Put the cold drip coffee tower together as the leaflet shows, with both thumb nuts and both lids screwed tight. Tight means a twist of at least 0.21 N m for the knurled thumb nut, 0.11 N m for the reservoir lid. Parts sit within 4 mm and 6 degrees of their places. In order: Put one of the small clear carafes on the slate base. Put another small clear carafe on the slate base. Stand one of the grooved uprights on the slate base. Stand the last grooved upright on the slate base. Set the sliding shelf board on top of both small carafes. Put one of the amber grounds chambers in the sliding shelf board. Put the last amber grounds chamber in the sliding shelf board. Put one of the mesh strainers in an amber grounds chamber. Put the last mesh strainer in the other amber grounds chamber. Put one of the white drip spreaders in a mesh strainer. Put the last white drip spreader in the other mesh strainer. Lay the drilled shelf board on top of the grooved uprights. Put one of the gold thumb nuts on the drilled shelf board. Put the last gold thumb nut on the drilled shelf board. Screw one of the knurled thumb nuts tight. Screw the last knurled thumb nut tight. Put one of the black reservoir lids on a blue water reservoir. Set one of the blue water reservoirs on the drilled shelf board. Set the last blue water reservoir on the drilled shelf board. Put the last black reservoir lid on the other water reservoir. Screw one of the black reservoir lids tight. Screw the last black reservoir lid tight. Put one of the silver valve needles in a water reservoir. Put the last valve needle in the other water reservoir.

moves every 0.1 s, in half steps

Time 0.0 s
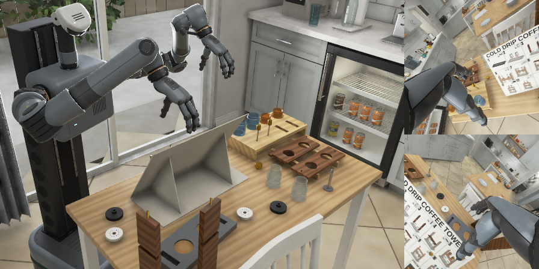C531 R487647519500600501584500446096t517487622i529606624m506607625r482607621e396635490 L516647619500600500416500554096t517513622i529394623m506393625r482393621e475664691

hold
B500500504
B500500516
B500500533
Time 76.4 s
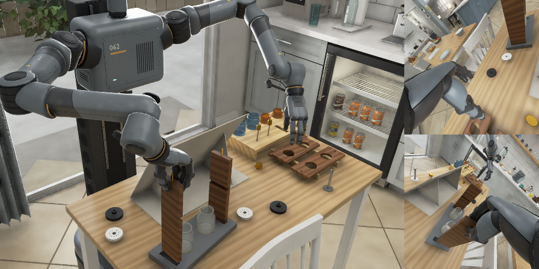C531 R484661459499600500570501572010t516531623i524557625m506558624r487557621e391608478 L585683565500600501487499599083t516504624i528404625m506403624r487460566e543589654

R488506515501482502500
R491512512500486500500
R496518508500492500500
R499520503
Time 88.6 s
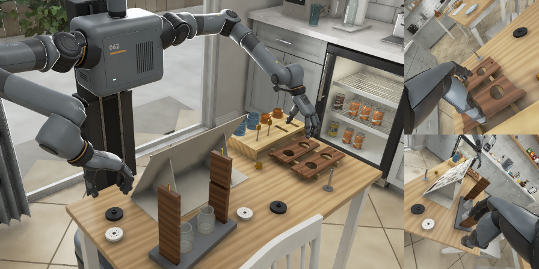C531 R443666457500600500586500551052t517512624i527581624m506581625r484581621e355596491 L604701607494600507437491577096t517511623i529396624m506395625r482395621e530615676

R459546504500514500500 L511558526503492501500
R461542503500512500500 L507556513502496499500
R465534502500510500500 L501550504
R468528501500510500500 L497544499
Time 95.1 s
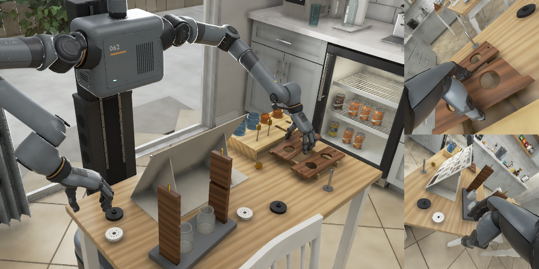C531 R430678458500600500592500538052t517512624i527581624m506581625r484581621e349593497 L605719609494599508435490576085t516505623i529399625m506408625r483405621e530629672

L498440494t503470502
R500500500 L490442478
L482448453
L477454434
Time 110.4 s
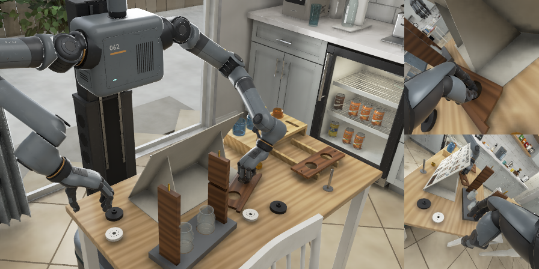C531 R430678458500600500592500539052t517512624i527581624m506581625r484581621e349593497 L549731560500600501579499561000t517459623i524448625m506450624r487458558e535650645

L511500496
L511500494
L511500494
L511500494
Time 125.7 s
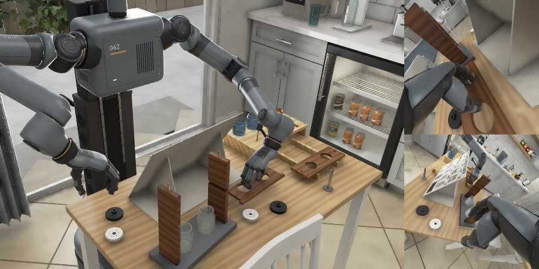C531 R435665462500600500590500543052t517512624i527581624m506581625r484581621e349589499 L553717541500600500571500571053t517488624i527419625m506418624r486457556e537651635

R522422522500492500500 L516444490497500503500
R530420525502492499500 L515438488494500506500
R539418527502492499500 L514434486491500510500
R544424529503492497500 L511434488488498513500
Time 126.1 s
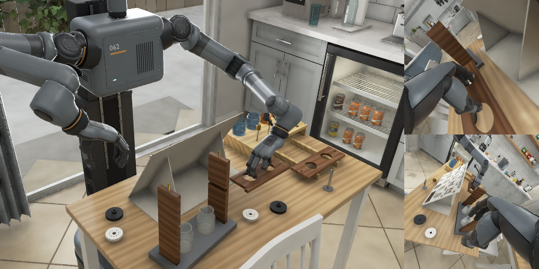C531 R442647467500600500588500548052t517512624i527581624m506581625r484581621e349586500 L556704539495600494571508570053t517488624i527419625m506418624r486457556e540647635

R549430530504492494500 L509434490486498515500
R554436534506490492500 L509434490484500516500
R561440536507490491500 L509436490484500516500
R567446534509490488500 L507438491484498516500
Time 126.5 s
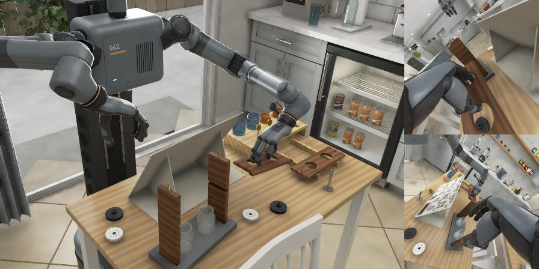C531 R455634475506600505584492554052t517512624i527581624m506581625r484581621e353589495 L558690536483597483568524569053t517488624i527419625m506418624r486457556e540646635

R571450532511490488500 L504438492483498517500
R569452533511492488500e543518466 L500442494483500517500e502494506
R569450533508492487500 L495444493483500517500
R569450533508490487500 L494446494483498517500
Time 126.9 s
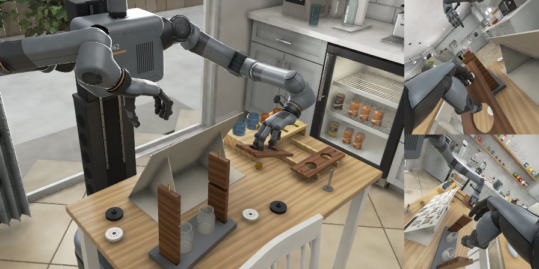C531 R470623482514598512579481559052t517512624i527581624m506581625r484581621e362593488 L557677534472591470564541565053t517488624i527419625m506418624r486457556e541645636

R570452535508490487500 L488452496483498517500
R570450537508492487500 L486454496484500516500
R571452539509492488500e560506477 L484456497484500516500
R576458541511492488500 L482454498483498517500
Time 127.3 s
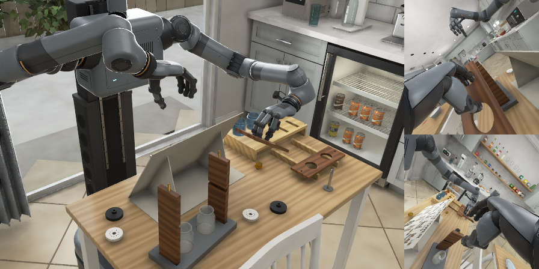C531 R486612490521596520572471563052t517512624i527581624m506581625r484581621e375597482 L553667533462583459557556560053t517488624i527419625m506418624r486457556e540646637

R578468542511492488500 L483456500483498517500
R577480545509494488500 L483458500483500517500
R576490547507494489500e564508490 L483458500483500517500
R573498546507494489500 L485458499483500517500e491510505
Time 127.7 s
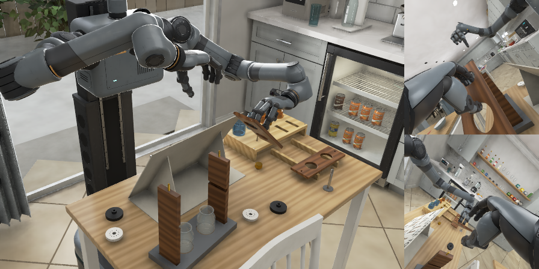C531 R503609501527592528566461564052t517512624i527581624m506581625r484581621e390599478 L549657532453572449549570552053t517488624i527419625m506418624r486457556e537650639

R571502545507496489500 L485460499484500516500
R566502543506498492500 L487464498486498514500
R558504539506498494500 L487468498486498514500
R552504533506498494500 L489470498487500511500
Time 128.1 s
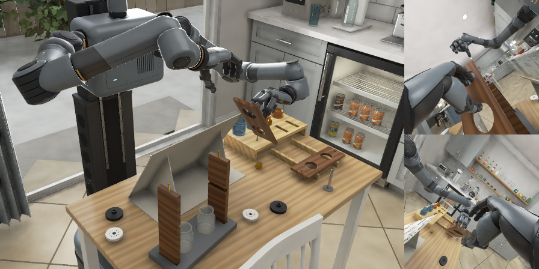C531 R517609510531589533563455564052t517512624i527581624m506581625r484581621e403601478 L546649532447560441541580544053t517488624i527419625m506418624r486457556e535652640

R548506528504498492500 L489474498489500510500
R540504524504498494500 L489476498493500509500
R533502520502498495500 L491478499492500507500
R526502519502498495500 L493482498493500505500
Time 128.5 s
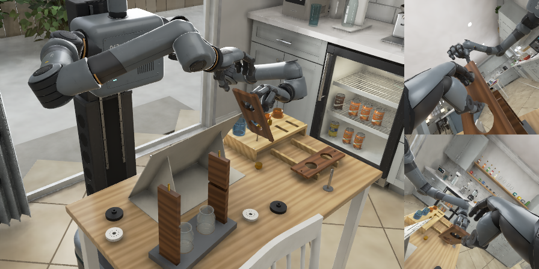C531 R525610515534587535559451564052t517512624i527581624m506581625r484581621e411604479 L544644531443553437536585539053t517488624i527419625m506419624r486457556e534654639

R518502515 L493488498495500504500
R512502511e511496500 L496490499497500503500
R506500506 L496494501497500503500
L498496501
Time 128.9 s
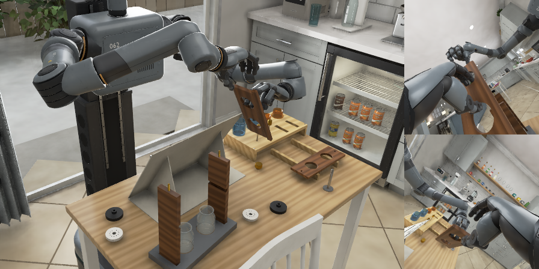C531 R528610517534587536559450563052t517512624i527581624m506581625r484581621e414603479 L543643531442551436534586537053t517488624i527419625m506419624r486457556e532654639

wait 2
L500500500
R500500500
hold
R501502502t500507500i500495500m500495500r500495500
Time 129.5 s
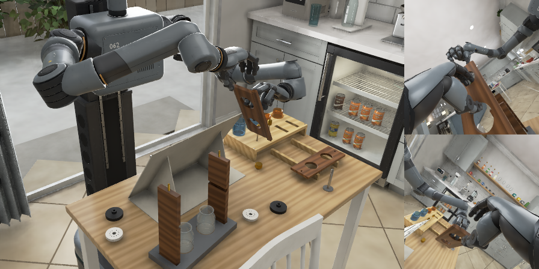C531 R528610517534587536559450563052t517513624i527581624m506581625r484581621e414604479 L543642531442550436534586537053t517488624i527419625m506419624r486457556e532654639

R503506503i499490500m500490500r501490500
R504512505t500506500i500495500m500495500r500495500
R505516507t500505500i500495500m500495500r500494500
R508520510t500504500i500497500m500497500
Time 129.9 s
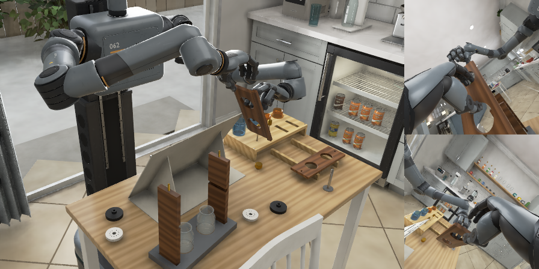C531 R529613518534587536559450564036t517520624i526573625m506573625r485573621e414605480 L543642531442551436534586537053t517488624i527419625m506419624r486457556e532654639

R510526511t500502500i500498500m500498500
R512528511500498500500t501510498i500494499m500496499
R512528509t500503499i500499500m500499500 Lt500484498i500507500
R509524507501500502500t500499500
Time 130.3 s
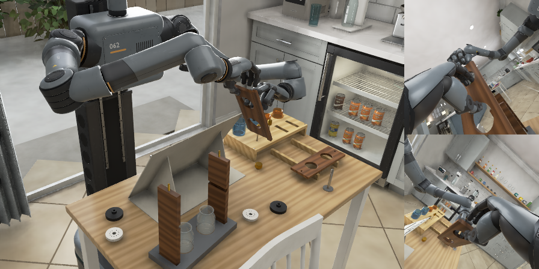C531 R532619520534587536559450564026t517527623i526569624m506570624r485571621e417608480 L544642531442550436534586537053t517488624i527419625m506418625r486457556e532654639

R507518508
R505512507m500501500
R504508505
R501506504
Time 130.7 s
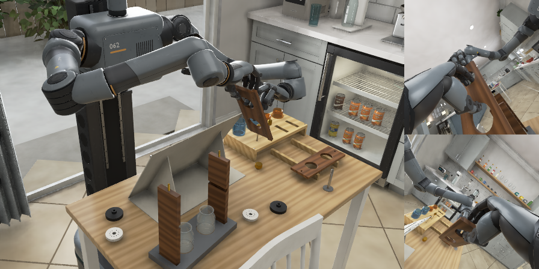C531 R533622521533587537559450564031t517523623i526570624m506571625r485571621e418609481 L543642531442551436534586537053t516488624i527419625m506418625r486457556e532654639

hold
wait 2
Lt502485498
R500500500t500502500i500498500m500498500r500497500
Rt500505500i500496500m500495500r501494500
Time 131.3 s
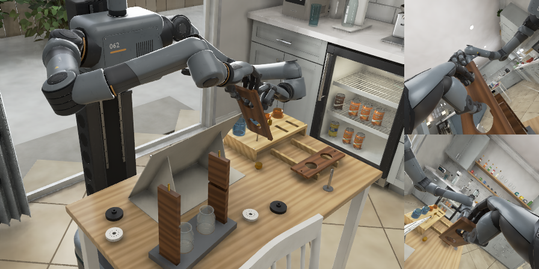C531 R533622521533587537559450564031t517523623i526570624m506570624r485570621e418609481 L543642531442551436534586537053t516488624i527419625m506418625r486457556e532654639

Ri500496500r501494500
Rt500504500i500496500m500495500r501494499
Rt500504500i500496500m500495500r501494499
Ri500496500m500495500r501494500
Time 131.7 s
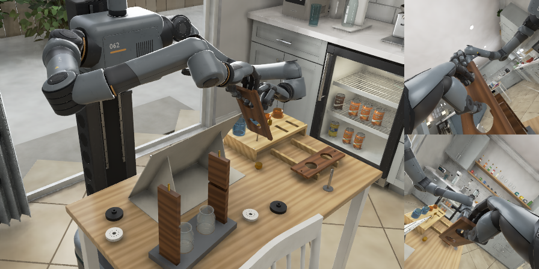C531 R533622521533587537559450564019t517529624i525565625m506564625r486562621e418609481 L543642531442550436534586537053t517488624i527419625m506418625r486457556e532654639

Rt500504500i500495500m500495500
Rt500504500i500495500m500495500r500495500
Rt500504500i500495500m500495500r500494500
Rt500502500i500495500m500495500r500494500
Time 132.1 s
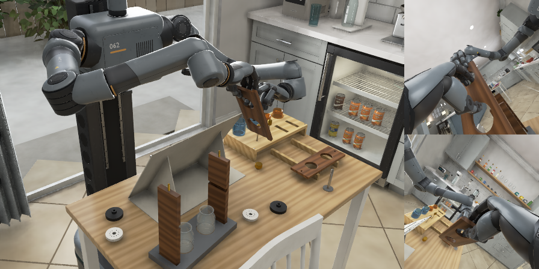C531 R533622521533587537559450564010t517532624i525559625m506558625r487556621e418609481 L543642531442550436534586537053t517488624i527419625m506418625r486457556e532654639

Rt500499500i500495500m500495500r500500499
Ri500495500m500495500r500501499
Rt500506498i500498499m500499499r500498499
Rt502519494i499493497m500496497r500499500
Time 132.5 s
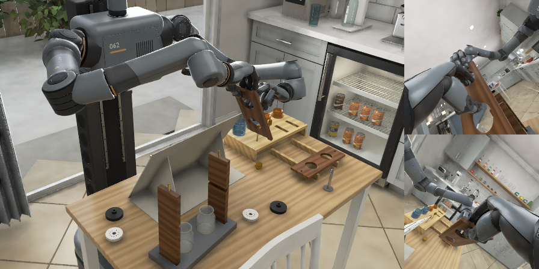C531 R533622521533587537559450564007t517531624i524554625m506554625r487555621e418609481 L543643530442551436534586537053t517488624i527419625m506418625r486457556e532654639

Rt503530489i499488494m500493496r500497499
Rt504532486i499484492m500491495r500496498
Rt504530487
Rm500490495
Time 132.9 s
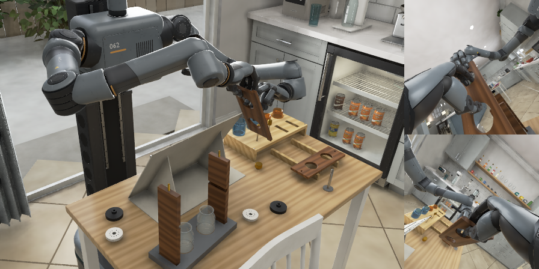C531 R533622521533587537559450564004t517534623i524555624m506555624r487554621e418609481 L543642531442550436534586537053t517488624i527419625m506418625r486457556e532654639

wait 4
Lt501491500i500504500m500504500
Lt500499500i500501500m500501500
Lt500501500i500499500m500499500
Lt500501500i500498500m500498500
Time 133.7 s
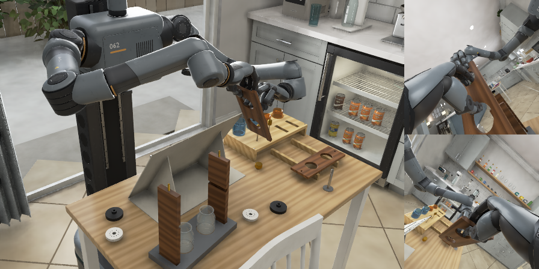C531 R533622521533587537559450564004t517535623i524555624m506555625r487554620e418609481 L543642531442550436534586537055t517490624i527418625m506418625r486457556e532654639

Lt500501500i500498500m500498500
Lt500502500i500497500m500497500
Lt500507500i501493500m500493500r500501503
Lr500502506
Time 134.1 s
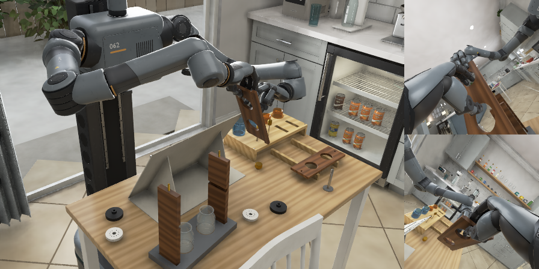C531 R533622521533587537559451564004t517535623i524556624m506555625r487554620e418609481 L543642531442550436534586537062t517492624i527414625m506414625r486458557e532654639

Lr500503507
Lr500501506
Lr500500504
hold
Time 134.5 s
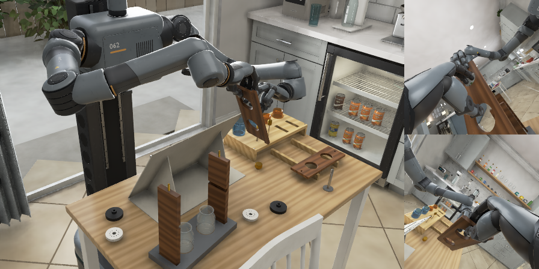C531 R533622521533587537559451564004t517535623i524556624m506555625r487554620e418609481 L543642531442550436534586537070t517497624i527410625m506410625r487460565e532654639

R497500499 Lr500500502
R494502494
R490508489
R484514484e482504496
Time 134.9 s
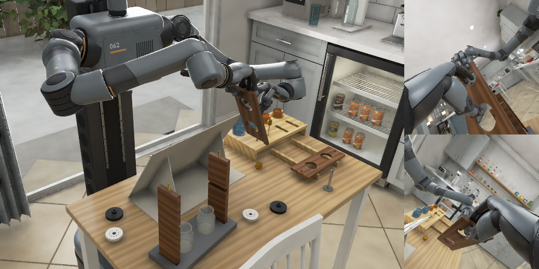C531 R532623520533587536559451564004t517535623i524556624m506555625r487554620e417610480 L544642531442550436534586537071t517497624i527410625m506410625r487460567e532654639

R480516479503502501500
R476516474504510505500 L498498501500498500500
R479512476507518508500 L498496501
R485502482510522509500 L498492501500496500500
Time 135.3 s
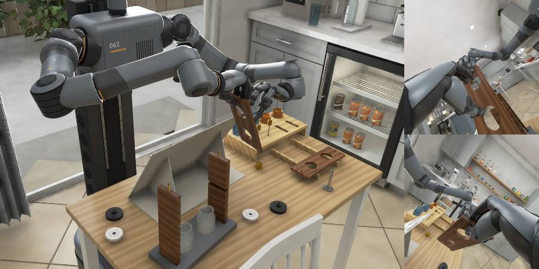C531 R527626515533587537565451558004t517535623i524556624m506555625r487554620e410610479 L543642531443550435534586538071t517497624i527410625m506410625r487460567e532654639

R489494487511526513500 L498490501500494500500
R492490488514528514500e468466494 L499490503500494500500e498502507
R493490487513530512500 L499488503500494500500
R493492486511530513500 L498488501500492500500
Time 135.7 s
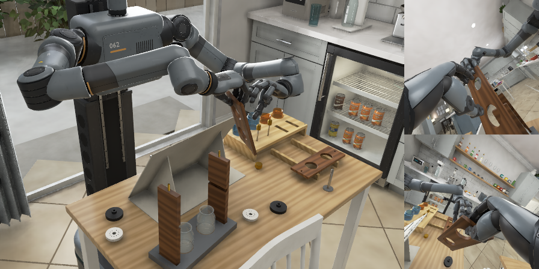C531 R526625512532587538580454538004t517535623i524556624m506555625r487554620e403604478 L543640531446551433532586539071t517497624i527410625m506410625r487460567e531654641

R493490486512530515500 L498488501500492500500
R493490487514530514500 L499488503500492500500
R494490489513530512500 L501488502500492500500
R496492489513528512500 L499490503500492500500
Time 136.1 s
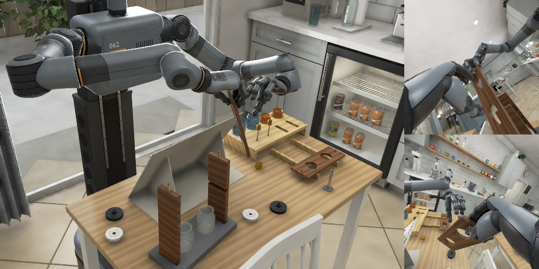C531 R524623509531587539591460515004t517535623i524556624m506555625r487554620e398596478 L543637531450551430530586541071t517497624i527410625m506410625r487460567e531654644

R497492491512528515500 L498488501500494500500
R499492492512530515500e493454509 L498486501500494500500
R501492496512530515500 L500486500500492500500e501496515
R501494497512530515500 L498488501500492500500
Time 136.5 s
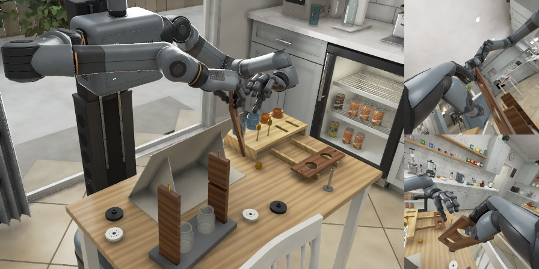C531 R524622507530587540595471492004t517535623i524556624m506555625r487554620e397587480 L543635531453551428527586543071t517497624i527410625m506410625r487460567e531654647

R504494499512530515500 L498488501499492498500
R503496497512530515500 L497488499498492501500
R503496497512530515500 L497488499498494501500
R505496496512530515500 L498492501500494500500
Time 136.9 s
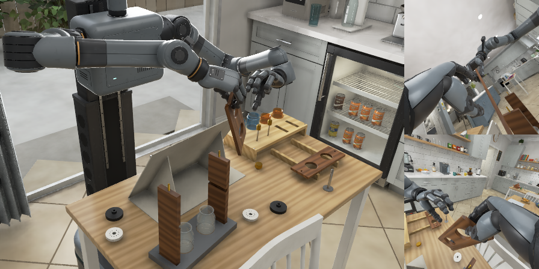C531 R525621507529587541593483468004t517535623i524556624m506555625r487554620e398582481 L543632530458550425525586544071t517497624i527410625m506410625r487460567e530653649

R506494498512530515500 L500492500
R503496497512530515500 L500492500500496500500
R503496497512530515500 L500492500500496500500
R503496497512530515500 L498496501500496500500
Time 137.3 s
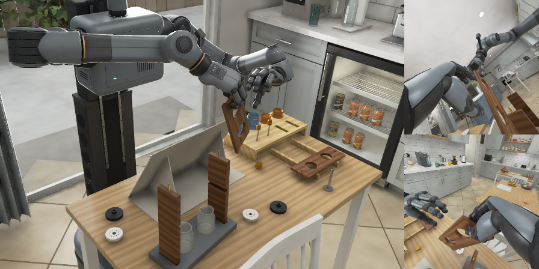C531 R526620506529586542585497447004t517535623i524556624m506555625r487554620e401580482 L543631530460551424524586545071t517497624i527410625m506410625r487460567e530652650

R504496499512528515500e520480508 L500498500
R504498499512528515500
R504500499510530516500
R503500497510530516500t503528488i499482492
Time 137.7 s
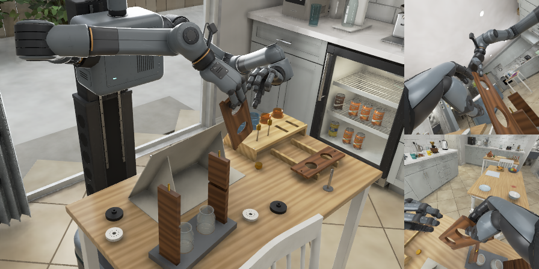C531 R527620506528586543571512430004t517535623i524556624m506555625r487554620e405576483 L543630530461551423523586545071t517497624i527410625m506410625r487460567e530652651

R503498497510528516500
R503498497510528518500
R503500497510530518500
R503500497510530516500
